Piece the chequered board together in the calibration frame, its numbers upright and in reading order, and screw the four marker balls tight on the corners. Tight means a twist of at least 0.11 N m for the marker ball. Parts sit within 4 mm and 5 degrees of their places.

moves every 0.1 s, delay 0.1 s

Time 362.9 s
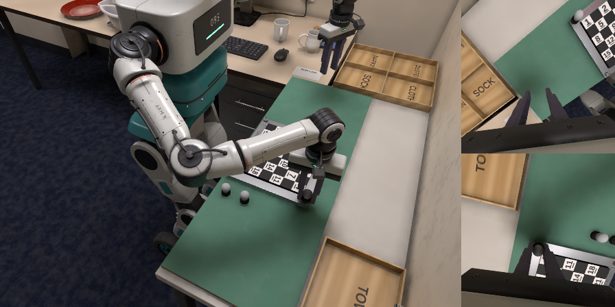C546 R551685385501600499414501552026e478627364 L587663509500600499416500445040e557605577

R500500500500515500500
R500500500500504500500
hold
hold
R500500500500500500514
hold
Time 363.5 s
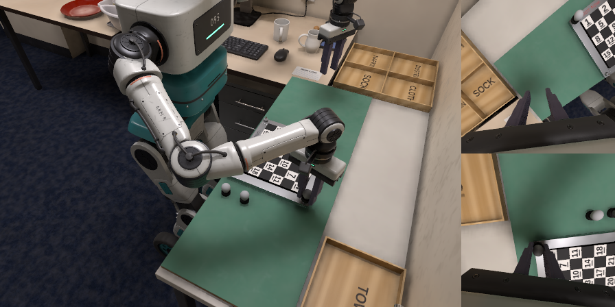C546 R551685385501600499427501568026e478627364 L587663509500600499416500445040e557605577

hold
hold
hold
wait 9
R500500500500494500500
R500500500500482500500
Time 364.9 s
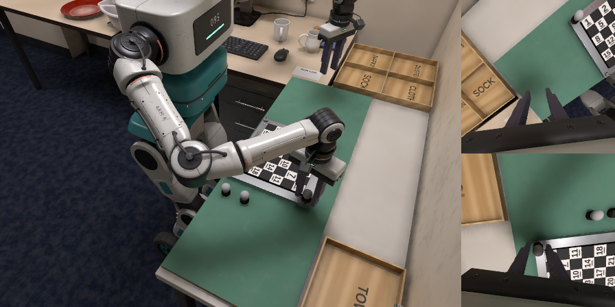C546 R551686385501600499425501566040e478627364 L587663509500600499416500445040e557605577

R500500500500473500500
R500500500500470500500
R500500500500470500500
R500500500500470500500
R500500500500470500500
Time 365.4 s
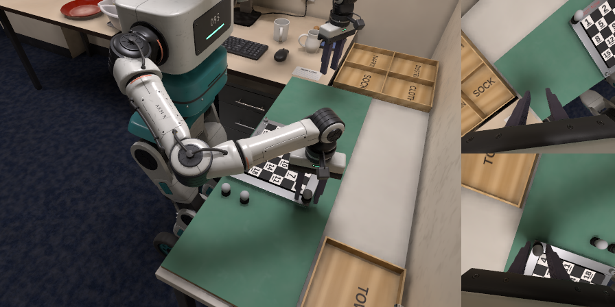C546 R551686385501600500401501516040e479625363 L587663509500600499416500445040e557605577

R500500500500470500500
R501500500500470500500
R501499500500470500500
R500500501500470500500
R499500501500470500500
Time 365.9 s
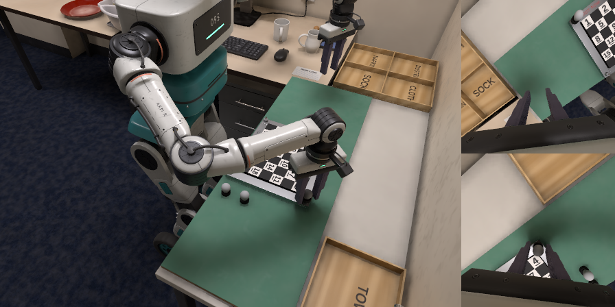C546 R550686386501600500409500460040e479623363 L587663509500600499416500445040e557605577

R500500500500470500500
R500500499500470500500
R500500500500470500500
R500500500500470500500
R500500500500470500500
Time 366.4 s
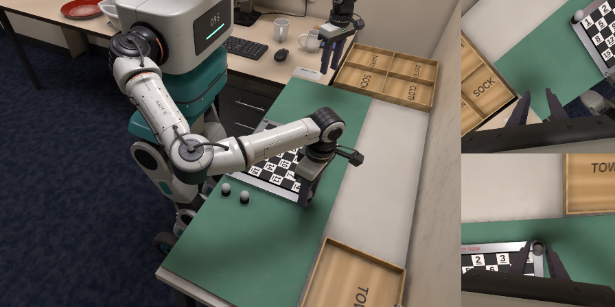C546 R550686385500600500446500416040e479621362 L587663509500600499416500445040e557605577

R500500500501470500500
R500499500501470500500
R500500499500470500500
R500500500500470500500
R500500500500470500500
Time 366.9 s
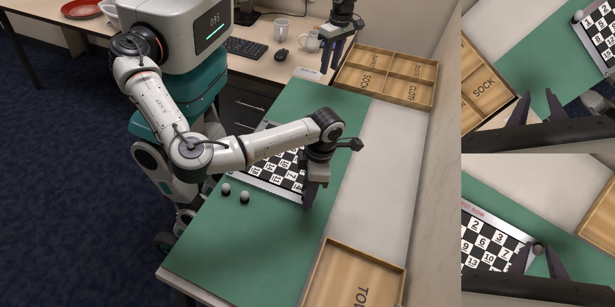C546 R549685385500600501501501400040e479620362 L587663509500600499416500445040e557605577

R501500500500470500500
R501500500500470500500
R500500500500470500500
R499500500500470500500
R500500500500470500500
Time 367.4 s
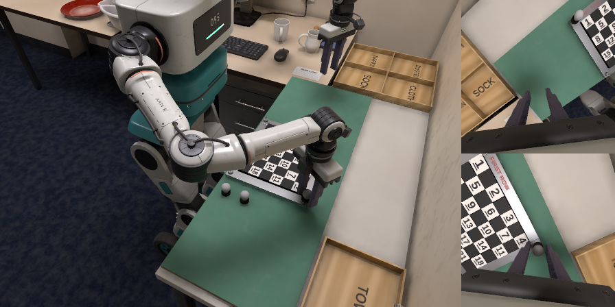C546 R549685384500600500556501417040e479618361 L587663509500600499416500445040e557605577

R500500500500475500500
R500500499500488500500
hold
R500500500500500500500
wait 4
R500500500500500500496
hold
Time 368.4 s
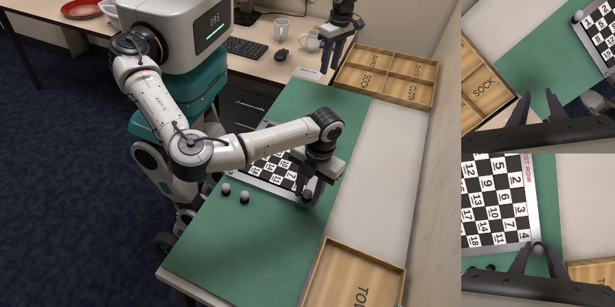C546 R549685384499600500573501432040e479618361 L587663509500600499416500445040e557605577

hold
hold
R500500500500500500496
hold
R500500500500500500496
hold
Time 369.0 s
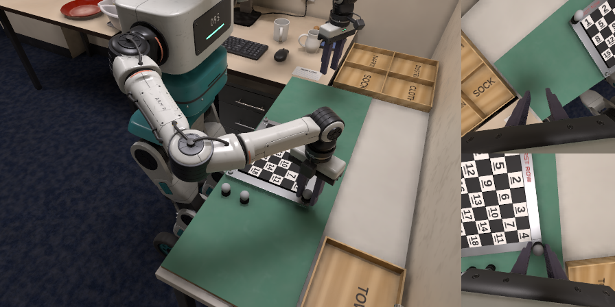C546 R549685384499600500573501432029e479618361 L587663509500600499416500445040e557605577

R500500500500500500496
hold
R500500500500500500496
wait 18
R500500500500508500500
R500500500500523500500
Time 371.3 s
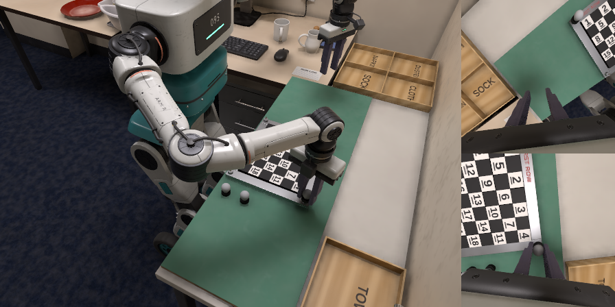C546 R549685384500600500572501430026e479618361 L587663509500600499416500445040e557605577

R500500500500535500500
R500500500500539500500
R500500500500539500500
R500500500500538500500
R500500500500539500500
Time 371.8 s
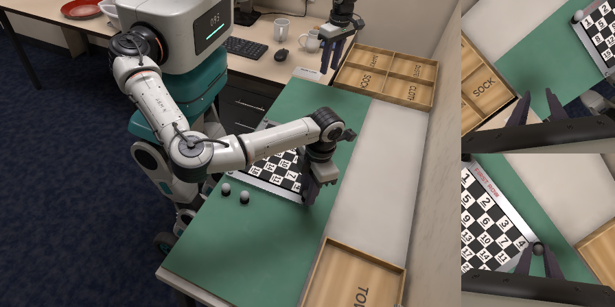C546 R549685385500600501513501401026e479620362 L587663509500600499416500445040e557605577

R500500500500539500500
R500500500500539500500
R500500500500539500500
R500500500500539500500
R500500500500539500500
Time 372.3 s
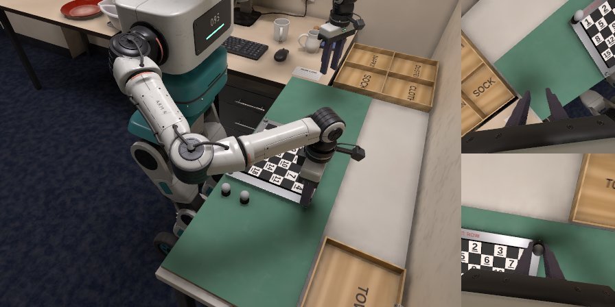C546 R550686385500600501442501418026e479622362 L587663509500600499416500445040e557605577

R500500500500539500500
R500500500500539500500
R500500500500538500500
R500500500500538500500
R500500500500539500500
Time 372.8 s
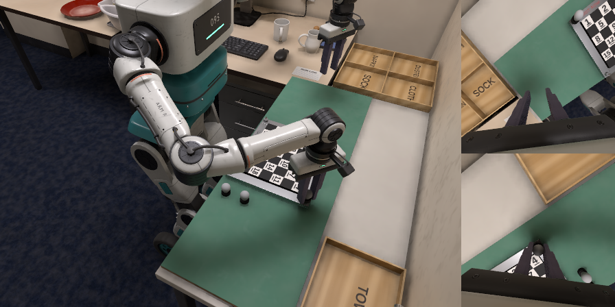C546 R550686386501600500402501479026e479624363 L587663509500600499416499445040e557605577

R500500500500539500500
R500500500500539500500
R500500500500539500500
R500500500500539500500
R500500500500531500500
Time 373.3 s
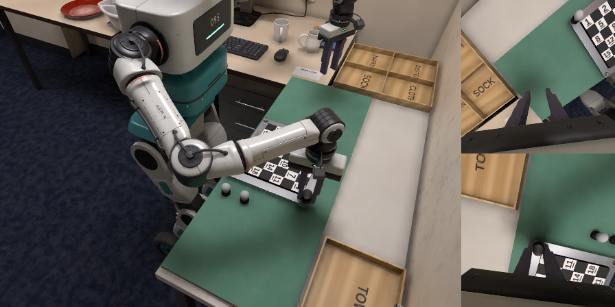C546 R551686385501600500411501545026e479626364 L587663509500600499416500445040e557605577

R500500500500516500500
hold
hold
R500500500500500500514
hold
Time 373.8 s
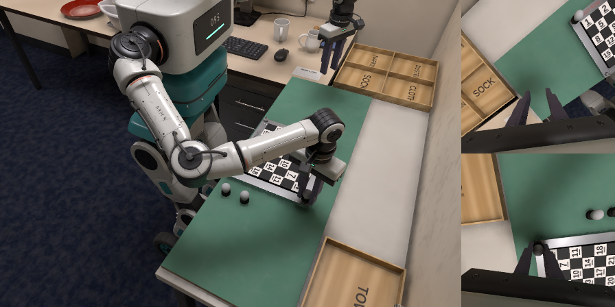C546 R551686385501600500427501569026e478627364 L587663509500600499416500445040e557605577

hold
hold
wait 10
R500500500500494500500
R500500500500482500500
R500500500500473500500
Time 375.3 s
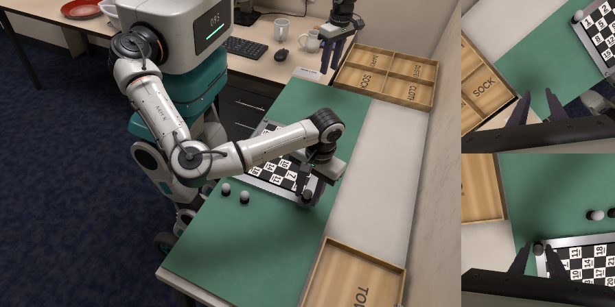C546 R551686385501600500422501563040e479627364 L587663509500600499416500445040e557605577

R500500500500470500500
R500500499500470500500
R500500499500470500500
R500500500500470500500
R499500500500470500500
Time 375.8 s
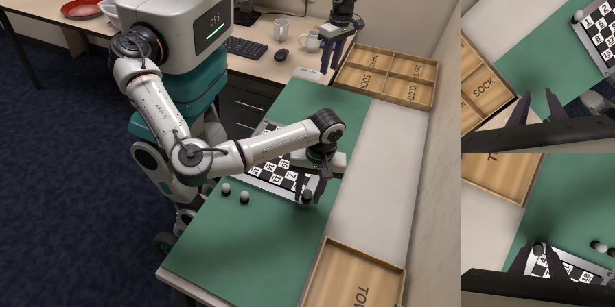C546 R551686385501600500401501511040e479625363 L587663509500600499416500445040e557605577

R499500500500470500500
R500499500500470500500
R501500500500470500500
R500500500500470500500
R500500501500470500500
